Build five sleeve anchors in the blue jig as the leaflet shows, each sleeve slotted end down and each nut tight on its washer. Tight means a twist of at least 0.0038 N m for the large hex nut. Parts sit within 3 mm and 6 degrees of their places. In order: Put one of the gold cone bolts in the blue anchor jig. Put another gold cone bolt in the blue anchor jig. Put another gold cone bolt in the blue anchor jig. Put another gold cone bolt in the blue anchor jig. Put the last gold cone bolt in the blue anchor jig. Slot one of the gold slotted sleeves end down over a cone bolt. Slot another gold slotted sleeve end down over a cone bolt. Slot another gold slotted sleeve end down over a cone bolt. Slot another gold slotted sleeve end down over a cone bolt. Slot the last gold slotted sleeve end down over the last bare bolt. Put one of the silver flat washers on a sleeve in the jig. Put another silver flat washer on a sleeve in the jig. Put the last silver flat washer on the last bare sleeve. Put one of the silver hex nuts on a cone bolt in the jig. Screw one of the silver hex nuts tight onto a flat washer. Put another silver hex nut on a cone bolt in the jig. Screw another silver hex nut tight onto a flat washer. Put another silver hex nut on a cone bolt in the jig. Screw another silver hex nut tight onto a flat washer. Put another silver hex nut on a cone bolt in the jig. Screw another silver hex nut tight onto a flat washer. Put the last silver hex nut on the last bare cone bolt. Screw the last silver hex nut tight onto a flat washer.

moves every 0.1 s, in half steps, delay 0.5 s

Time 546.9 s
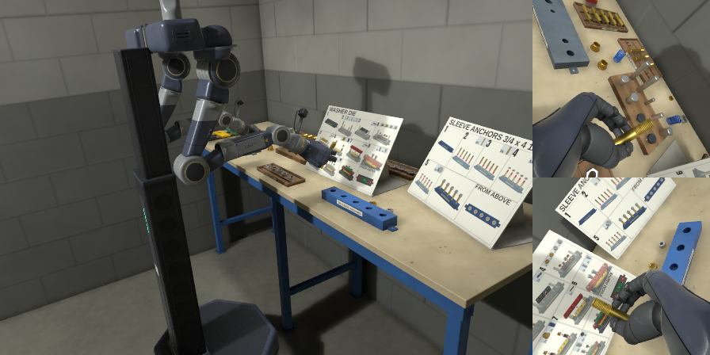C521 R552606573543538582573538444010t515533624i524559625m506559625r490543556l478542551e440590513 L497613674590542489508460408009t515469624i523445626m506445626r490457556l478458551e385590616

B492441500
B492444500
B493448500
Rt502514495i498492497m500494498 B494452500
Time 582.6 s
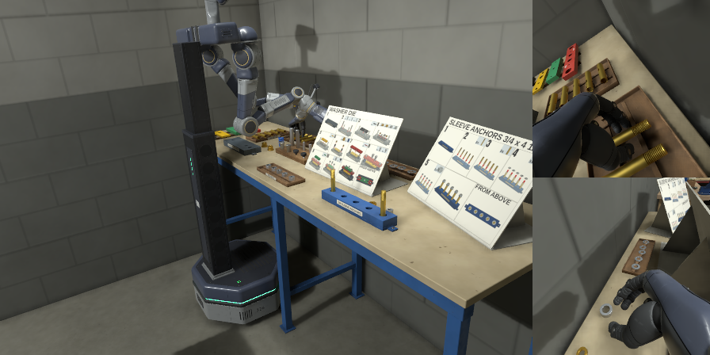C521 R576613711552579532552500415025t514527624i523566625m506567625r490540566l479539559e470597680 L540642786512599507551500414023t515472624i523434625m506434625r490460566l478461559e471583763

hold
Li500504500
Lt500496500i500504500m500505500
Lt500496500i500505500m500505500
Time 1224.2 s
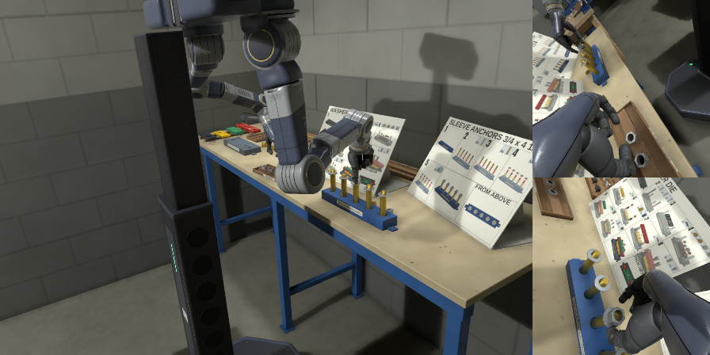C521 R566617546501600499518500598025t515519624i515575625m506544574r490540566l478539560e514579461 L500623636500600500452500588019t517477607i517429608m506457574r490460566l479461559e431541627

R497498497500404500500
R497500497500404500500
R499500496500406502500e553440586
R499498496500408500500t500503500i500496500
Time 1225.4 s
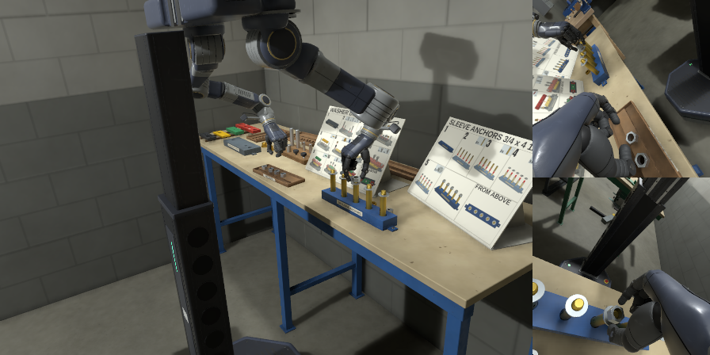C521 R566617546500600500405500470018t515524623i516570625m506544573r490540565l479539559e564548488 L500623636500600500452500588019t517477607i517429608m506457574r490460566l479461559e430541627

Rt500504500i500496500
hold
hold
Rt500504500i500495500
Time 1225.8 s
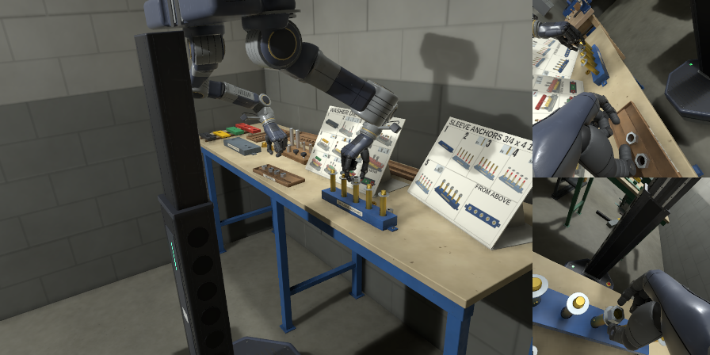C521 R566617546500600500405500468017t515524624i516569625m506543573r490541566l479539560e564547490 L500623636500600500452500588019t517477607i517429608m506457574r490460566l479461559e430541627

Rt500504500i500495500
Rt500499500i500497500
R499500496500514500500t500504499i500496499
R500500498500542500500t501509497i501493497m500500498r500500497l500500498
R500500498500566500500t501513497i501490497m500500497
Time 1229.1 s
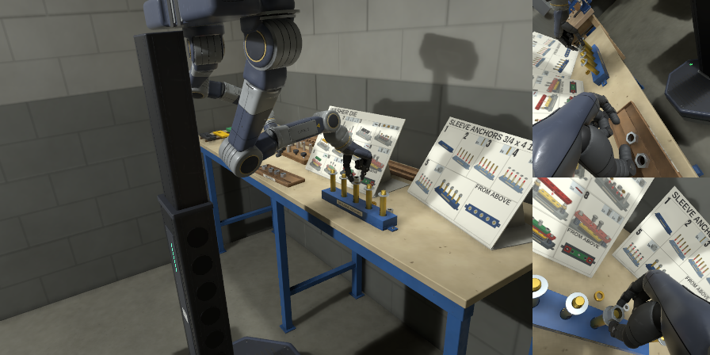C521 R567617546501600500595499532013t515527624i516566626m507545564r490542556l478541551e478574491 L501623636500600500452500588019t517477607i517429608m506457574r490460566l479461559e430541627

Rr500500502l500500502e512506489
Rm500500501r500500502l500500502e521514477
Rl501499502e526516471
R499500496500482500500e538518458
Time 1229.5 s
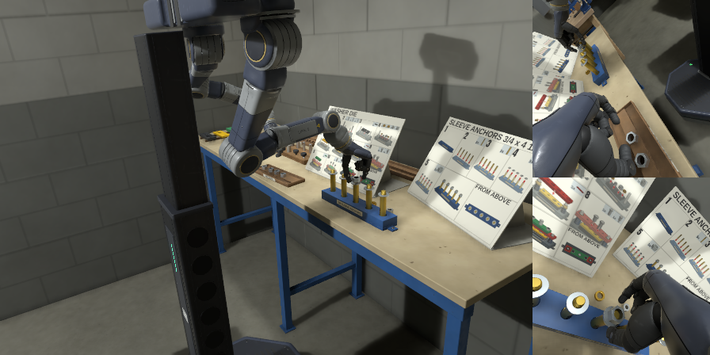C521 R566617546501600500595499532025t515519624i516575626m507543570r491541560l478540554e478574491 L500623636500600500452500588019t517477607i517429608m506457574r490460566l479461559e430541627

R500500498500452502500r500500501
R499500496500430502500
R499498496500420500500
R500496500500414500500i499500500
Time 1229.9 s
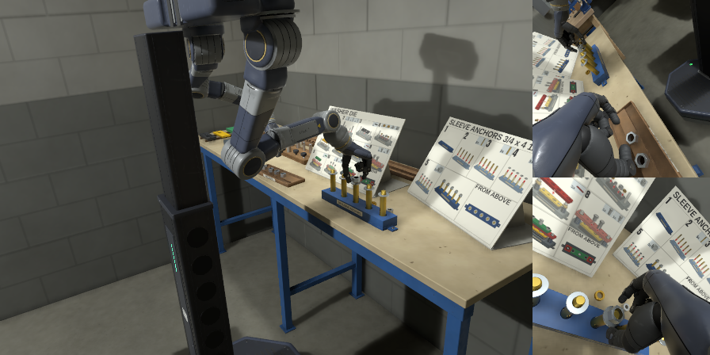C521 R566618546501600500595499532026t515518624i516575626m507544573r490541565l478540558e480576489 L500623636500600500452500588019t517477607i517429608m506457574r490460566l479461559e430541627

R498496500500412502500e625496421
R498498499502410501500e639478426
R497500497502408501500
R499500494500404502500
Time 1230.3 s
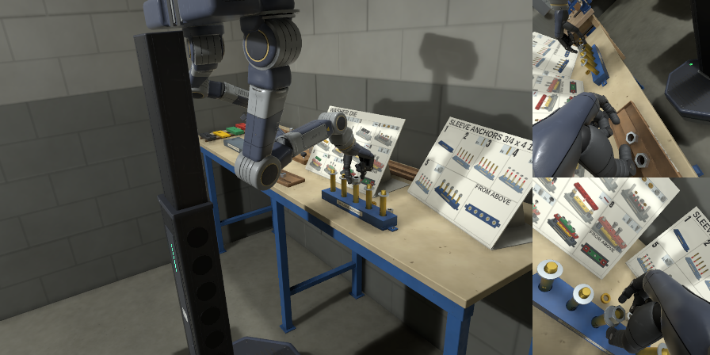C521 R566618546500600499580500560026t515518624i516575626m507543574r490541566l479539559e491580476 L500623636500600500452500588019t517477607i517429608m506457574r490460566l479461559e431541627

R497498497500402502500
R498496499502400501500
R498498499502400501500
R500498498500400502500
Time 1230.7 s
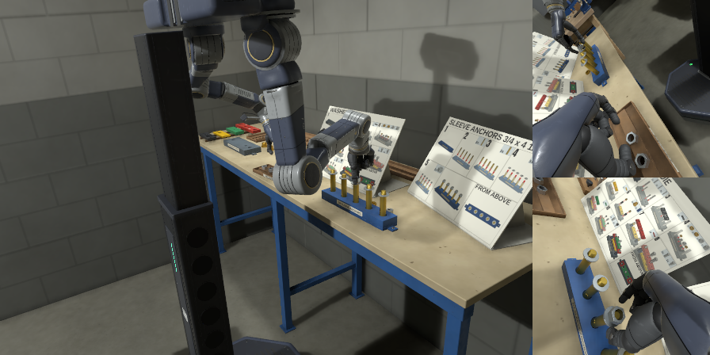C521 R566617546501600499526501597026t515518624i515575626m507543574r490541566l479539559e516579459 L500623636500600500452500588019t517477607i517429608m506457574r490460566l479461559e431541627

R498498499500400502500
R498498499500400500500
R497498497500402500500e548440591
R497498497500408500500t500502500i500497500
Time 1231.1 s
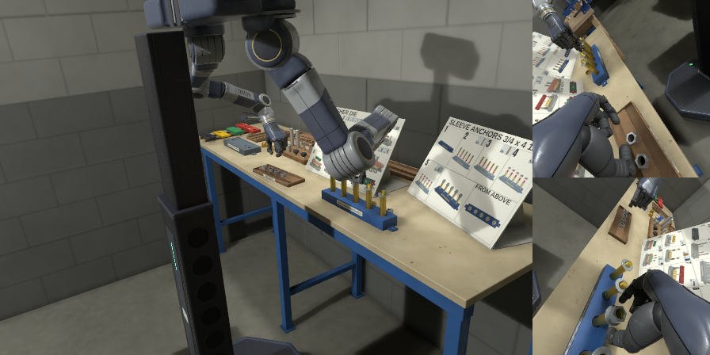C521 R566618546501600499453501588026t515518624i515575626m507543574r490541566l479539559e544568457 L501623636500600500452500588019t517477607i517429608m506457574r490460566l479461559e430541627

R501498496500416500500t501506499i501493499m500500499r500500499l500500499
R499500496500440500500t500501500i500498500m500500501r499500500l500500501
R499500496500474500500t500505499i500495499m500500499r500500499l500500499
Rt500501500i500501500m500500501r500500501l500500501
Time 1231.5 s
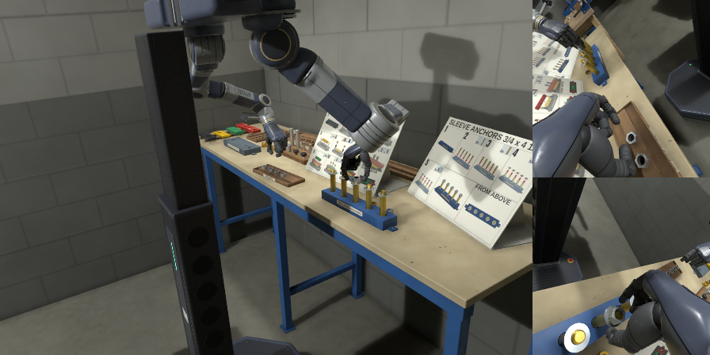C521 R566618546501600500405501530026t515518624i515575626m507543574r490541566l479539559e560556474 L501623636500600500452500588019t517477607i517429608m506457574r490460566l479461559e430541627

Rt500502500i500497500r500499500l500500499
Rt500499501i500501501r500500501l500500501
Rt500502500i500497500r500500499l500500499
R498498499t500502500i500496500r500501500l500500501
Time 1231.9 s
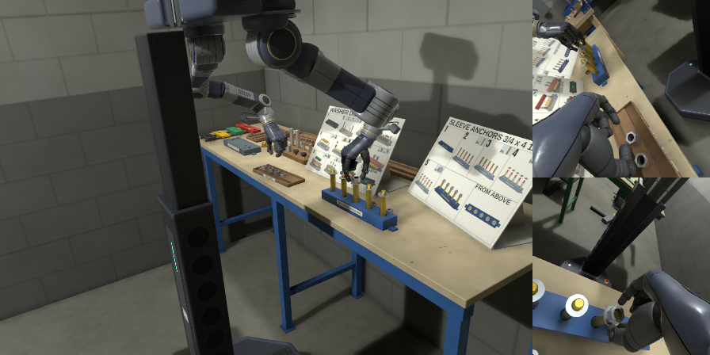C521 R565617546501600500405501470020t515522624i515570625m507543573r490540566l479539559e564547489 L500623636500600500452500588019t517477607i517429608m506457574r490460566l479461559e430541627

Rt500504500i500494500r499500500
Rt500504500i500495500r500500501
Ri500495500
Rt500504500i501494500
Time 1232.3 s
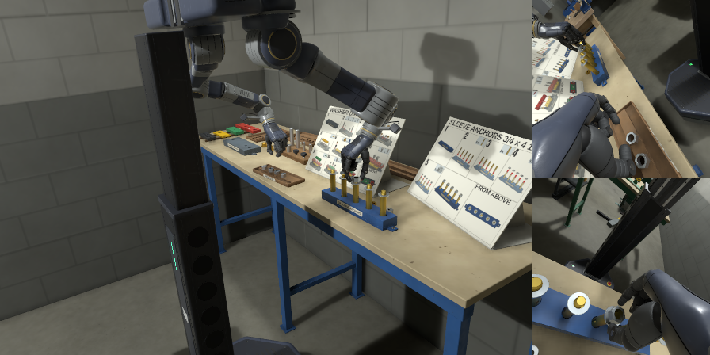C521 R566617546501600500405500468018t515523624i515570626m507543574r490540566l479539559e564547490 L500623636500600500452500588019t517477607i517429608m506457574r490460566l479461559e430541627

Rt500501500i500497499
Rt500506499i501494498m500500499r500500498l500500498
Rt501510497i501490496m500500497r500500497l501500497
R499500496500504500500t501512497
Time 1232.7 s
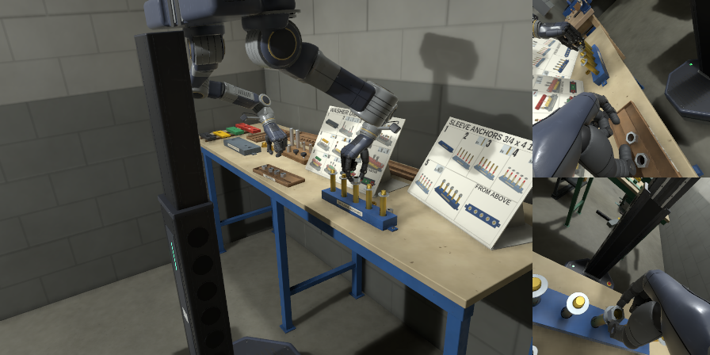C521 R565617546501600500405501468012t515527624i515564626m507543574r490540566l479539560e564547490 L500623636500600500452500588019t517477607i517429608m506457574r490460566l479461559e430541627

R499500496500528500500t501512497i502489497m500500497r500500497l501501497e502504481
R500500498500554500500m500500497r500500497
R499500496502572500500m500500497r500500497l500500498
R499500496502582500500m500500497r500500497l500500498e486536423
R500500498502586500500
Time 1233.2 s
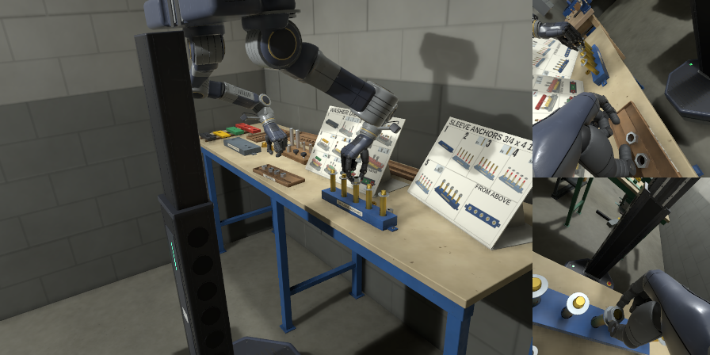C521 R566617546501600500405501469010t515528624i515562625m507544572r490540564l479539558e564547490 L500623636500600500452500588019t517477607i517429608m506457574r490460566l479461559e430541627

R500502498500586500500m500500497r500501497l500501498
R501502498500586500500
R499502496500586500500m500500497r500501498l500501498e443542433
R499502496502588500500
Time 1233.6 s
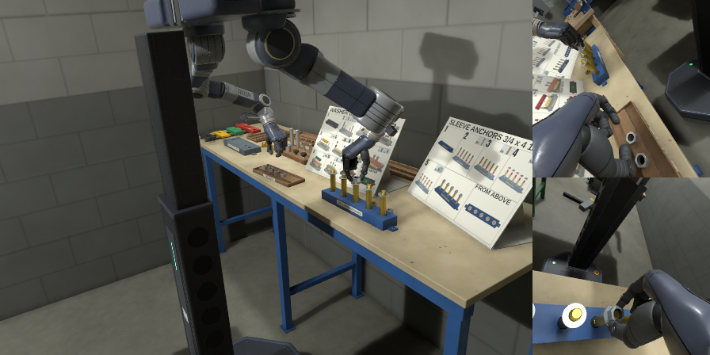C521 R566617546501600500400501504010t515528624i516562625m507544569r490540561l479540555e563551481 L500623636500600500452500588019t517477607i517429608m506457574r490460566l479461559e430541627

R499502496502588500500m500501498r499501498
R499502496500586500500
R500502498500586498500
R500502498500586498500
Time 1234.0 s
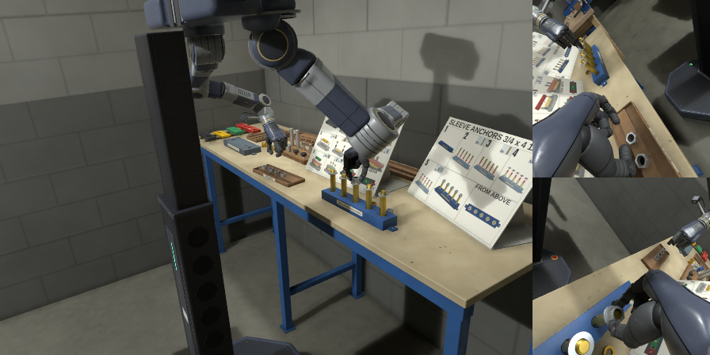C521 R566617546501600499424501565010t515528624i516562625m507544566r490541558l479541553e555560464 L500623636500600500452500588019t517477607i517429608m506457574r490460566l479461559e430541627

R497502497500584500500e388540528
R497504497498584500500
R499504496498582500500e401520552
R499502494498582500500
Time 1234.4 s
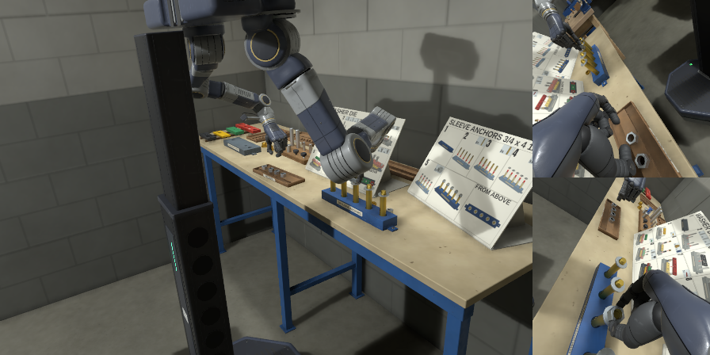C521 R566617546500600500481500598010t515528624i516562625m507545564r490542556l478541551e537571454 L500623636500600500452500588019t517477607i517429608m506457574r490460566l479461559e430541627

R499502494498580499500
R499502494498574499500
R497502497498564499500t502509498i501492498m500500499r500501500
R495502497498538500500t500503499i500497499m500500499
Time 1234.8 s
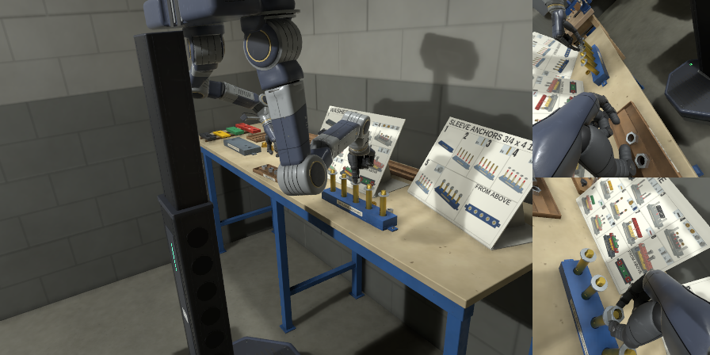C521 R566617546500600501545499589010t515528624i516562625m507545563r490542556l478541551e511580460 L500623636500600500452500588019t517477607i517429608m506457574r490460566l479461559e430541627

R493502496498512500500t500499500i500501500m500500501r500499500
Rt500498500i500502500m500500501r500499500
Rt500497500i500503500
Rt500496500i500504500
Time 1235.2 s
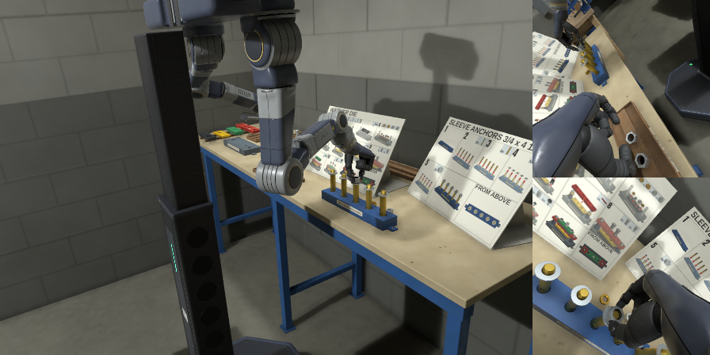C521 R567617546500600501588499548010t515528624i516562625m507545563r490542556l478541551e501581468 L501623636500600500452500588019t517477607i517429608m506457574r490460566l479461559e431541627

Rt500491500i500511500m500501503r500499504l500499502
Rt500494500m500499507l500498505
Ri499506500m499498508r500499507l500499504
Rm499499506
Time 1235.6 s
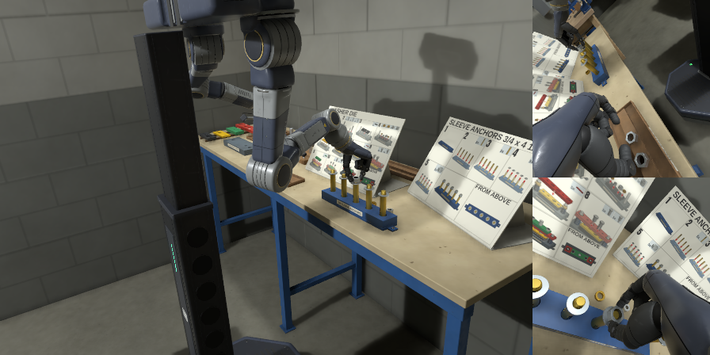C521 R566617546500600500595500532013t515526624i516564626m507545564r490541556l478541551e496581474 L500623636500600500452500588019t517477607i517429608m506457574r490460566l479461559e430541627

R499500496500494500500m500500504r500500504l501500502
R500500498500468500500
R500500498500440500500r500500502l500500502
R499498496500430500500l500500502e544498451
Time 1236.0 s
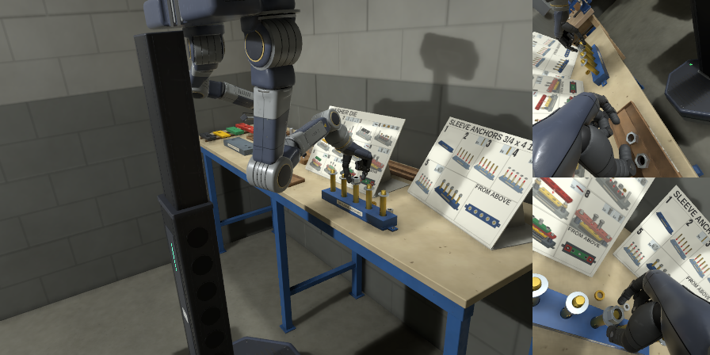C521 R566618546500600500595500532025t515519624i516573626m507545567r490540559l478540554e496581474 L500623636500600500452500588019t517477607i517429608m506457574r490460566l479461559e431541627

R499498496502428500500e516500482
R497500497502434501500e515500492
R496498499500446500500
R498496500500452500500
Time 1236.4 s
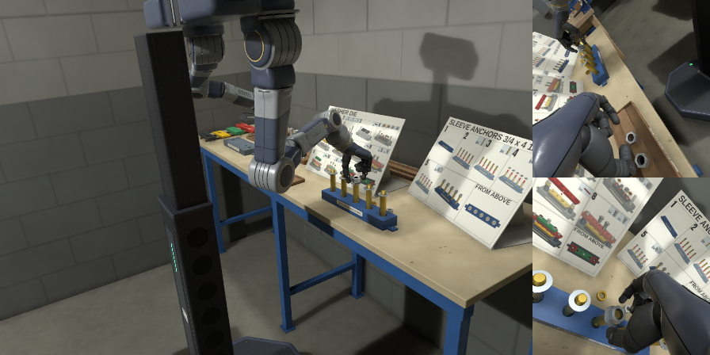C521 R566618546500600499591500542026t515518624i515575626m507543574r490540565l479539557e499581471 L500623636500600500452500588019t517477607i517429608m506457574r490460566l479461559e431541627

R501498498500454500500
R501502496500440502500
R499502494500420502500
R497500497500408502500
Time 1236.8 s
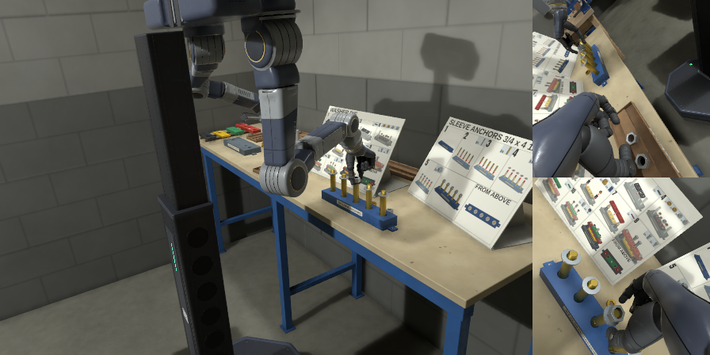C521 R566618546500600500553500585026t515518624i515575626m507544574r490540566l479539559e508580462 L500623636500600500452500588019t517477607i517429608m506457574r490460566l479461559e430541627

R497498497500402502500
R498498499500400502500
R498498499502400501500
R498498499502400501500
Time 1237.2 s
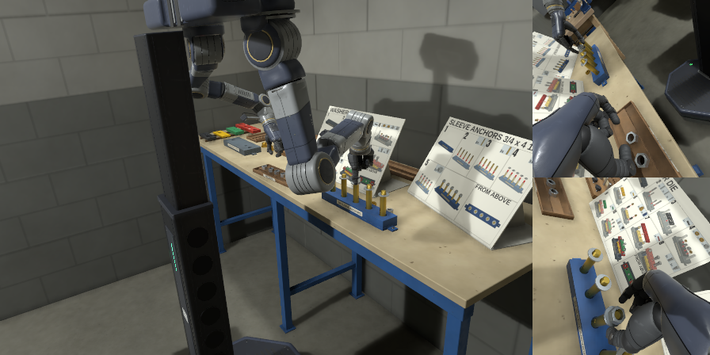C521 R566618546501600499520501598026t515518624i515575626m507544574r490540566l479539559e523577455 L500623636500600500452500588019t517477607i517429608m506457574r490460566l479461559e430541627

R497498497500402500500
R497498497500402500500e550446593
R497500497500402500500t500501500i500497499
R499500496500410500500t500502500i500496499e523450591
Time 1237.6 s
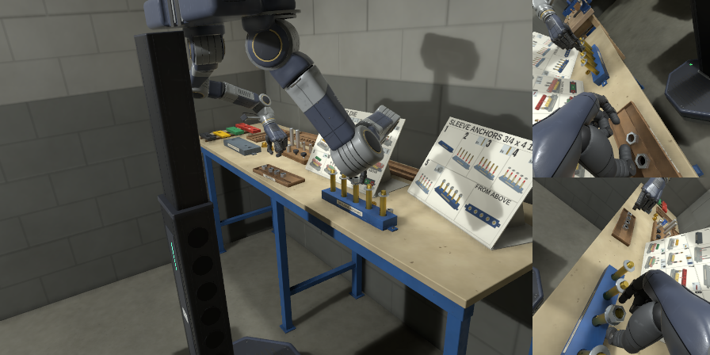C521 R566618546501600499441501581026t515518624i515575626m507544574r490540566l479539559e553562460 L501623636500600500452500588019t517477607i517429608m506457574r490460566l479461559e430541627

R499500496500420500500t500506500i501493499m500500499r500500498l500500499
R499498496500446500500t500503500i500498500m499500500r500501500l500500501
Rt500503500i500498500l501500500
Rt500499500i500502500m500500501r500500501l500500501
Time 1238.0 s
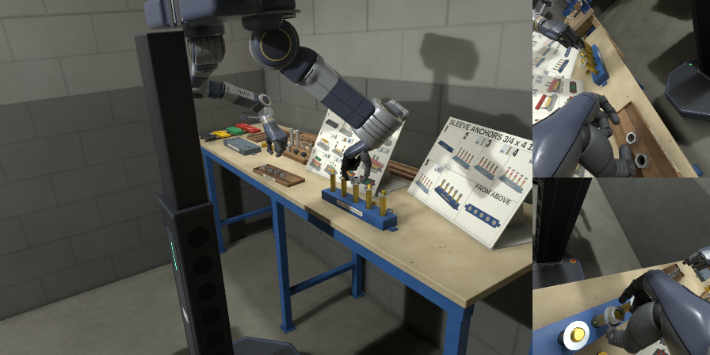C521 R566618546501600500402501517026t515518624i515575626m507544574r490540566l479539559e563551479 L500623636500600500452500588019t517477607i517429608m506457574r490460566l479461559e430541627

R501498496500500500500t500502500i500499500
Rt500500501i500501500
Rt500501500
R498500499t500505500i500497501
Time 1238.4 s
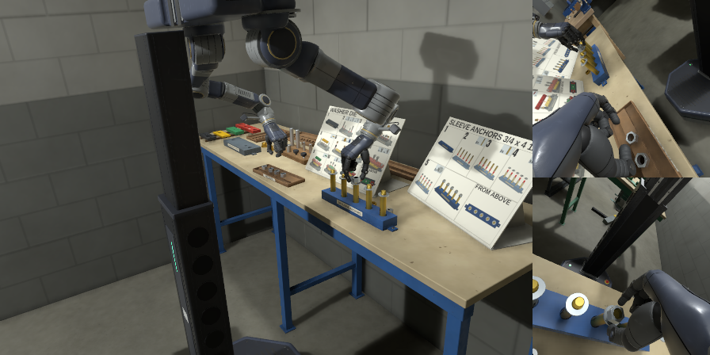C521 R565618546500600500405500469019t515523624i515569625m506544573r490540565l479539559e565546490 L500623636500600500452500588019t517477607i517429608m506457574r490460566l479461559e430541627

Rt500506500
Ri500496500
Rt500505500i500494500
Rt500505500i500494500
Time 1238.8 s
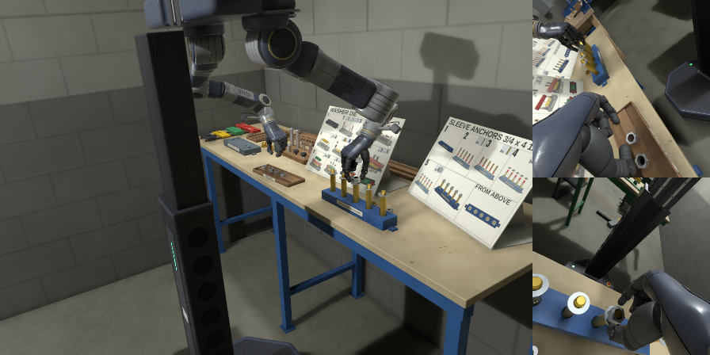C521 R566618546500600500405500468018t515523624i515570625m506543574r490540566l478539560e565545490 L500623636500600500452500588019t517477607i517429608m506457574r490460566l479461559e430541627

Rt500500499i500497500
Rt500504498i500496498m500500499r500500499
Rt501509497i501492497m500500497r500500497l501500498
Rt501514497i501490497
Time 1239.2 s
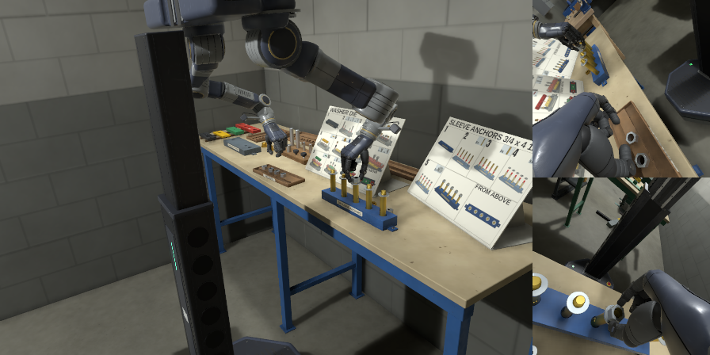C521 R566618546500600500405500468012t515528625i515567626m507543574r490540566l478539560e565545491 L500623636500600500452500588019t517477607i517429608m506457574r490460566l479461559e430541627

Rt501513497m500500497r500500497l501500497
R499498496500520500500t501512497m500500497r500500497
R499500496500548500500t501510497i502489497m500500497r500500497l500500498
R499500496502570500500m500500497r500500497l500500498e500524436
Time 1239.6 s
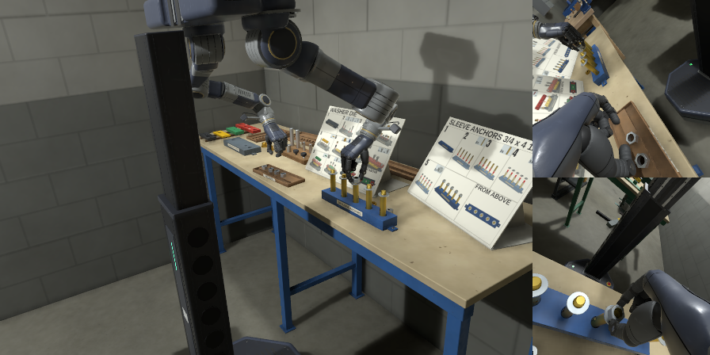C521 R566618546500600500405500468010t515528624i515564626m507544574r490540566l478539560e565545490 L500623636500600500452500588019t517477607i517429608m506457574r490460566l479461559e430541627

R499500496502580500500
R499500496500586500500m500500497r500501497l500501498
R500500498500588500500e469540419
R500500498500586500500m500500497r500501498l500501498
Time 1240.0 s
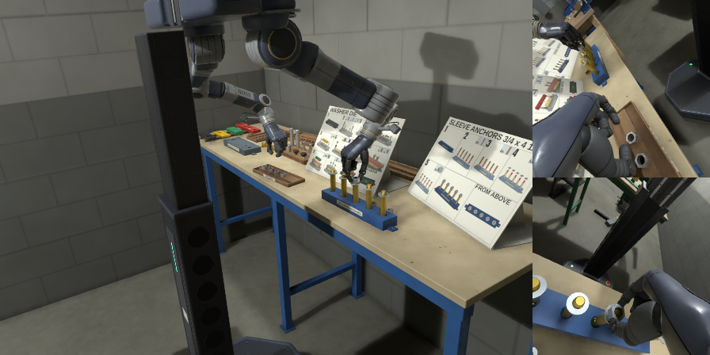C521 R566618546500600500403500474008t515531624i515565625m507544570r490540562l479539557e565546489 L500623636500600500452500588019t517477607i517429608m506457574r490460566l479461559e430541627

R500502498500586500500
R500502498500588500500m500501498r500501498l500501498e439542434
R499500496500588498500
R499502496500586498500
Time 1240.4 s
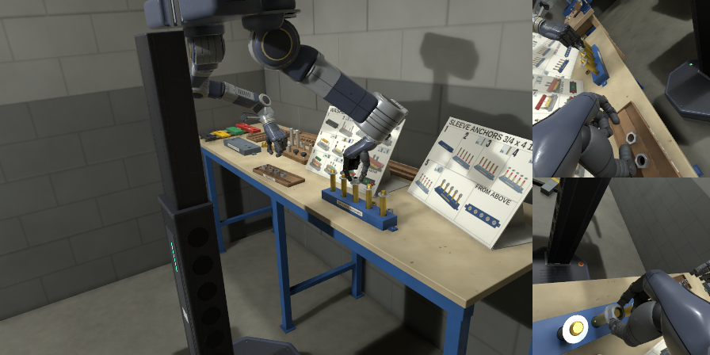C521 R566618546500600500405501532008t515530624i515564625m507544567r490540559l479540554e562553473 L501623636500600500452500588019t517477607i517429608m506457574r490460566l479461559e430541627

R500502498502586500500r499502499
R497502497500586500500
R497502497500584500500
R498502499500584500500
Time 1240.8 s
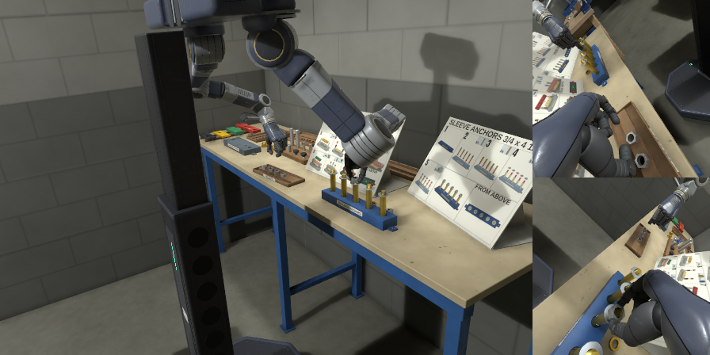C521 R566618546500600499454501589009t515530624i515564625m507544564r490542557l478541552e547565454 L500623636500600500452500588019t517477607i517429608m506457574r490460566l479461559e430541627

R499502496498582500500
R499502494498580499500
R497502495498580499500
R499502496498576500500
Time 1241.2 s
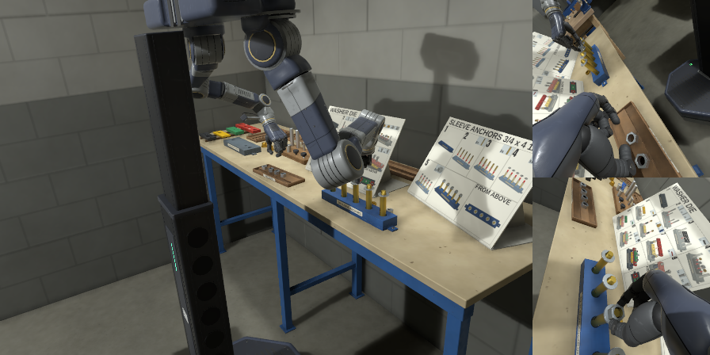C521 R566618546500600500510500599009t515530624i515564625m507545563r490543556l478542551e531573451 L500623636500600500452500588019t517477607i517429608m506457574r490460566l479461559e430541627

R497502495498570500500i501490497m500500499
R495502495498546499500t500504499i500496499
R495502495498518499500t500499500i500501500m500500501
Rt500498500i500502500m500500501
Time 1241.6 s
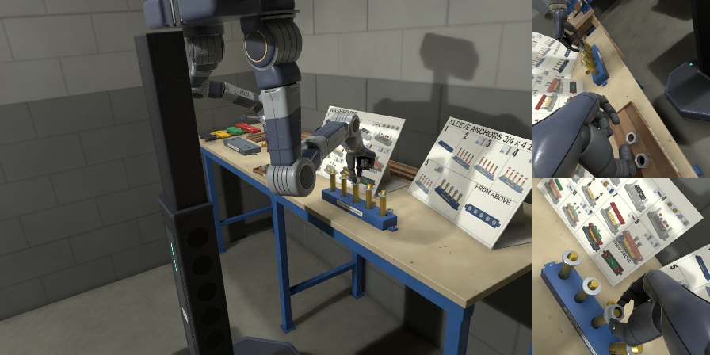C521 R566618546500600501573499569009t515530624i516564625m507545563r490543556l478542551e504581464 L500623636500600500452500588019t517477607i517429608m506457574r490460566l479461559e430541627

Rt500497500i500503500
Rt500496500i500504500
Rt500491500i500508500m500499503r500499502l500499501
Rm500499507r500498506l500499503
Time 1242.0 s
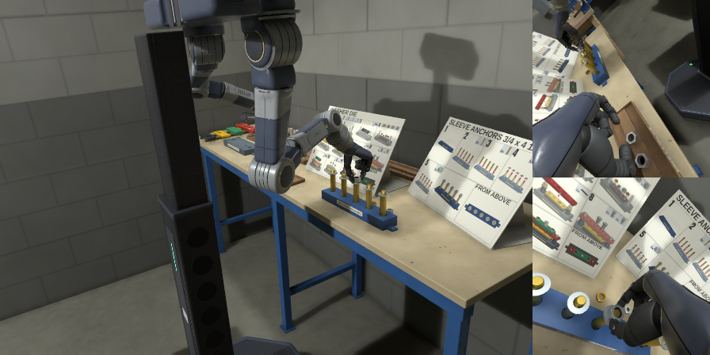C521 R567618546501600501594499534009t515530624i515564625m507545563r490543556l478542551e497581473 L501623636500600500452500588019t517477607i517429608m506457574r490460566l479461559e431541627

Rm500499507r500499504
Ri500502500m499500506r500497504l501499506
Rt500499500m499500504r500498504
R499500496500476500500l500500503
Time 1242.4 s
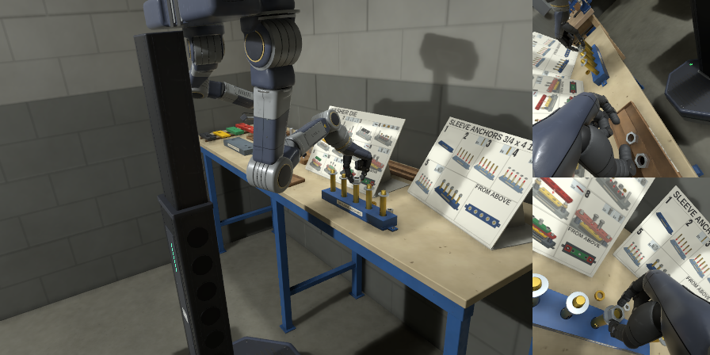C521 R567618546501600500595499532014t515527624i515568625m507545564r490543556l478542551e496581473 L500623636500600500452500588019t517477607i517429608m506457574r490460566l479461559e430541627

R500500498500446500500l500500502
R499498496500430502500m500500501r500500502e551498445
R499498496500424502500e535496465
R497500497500420500500l501499501
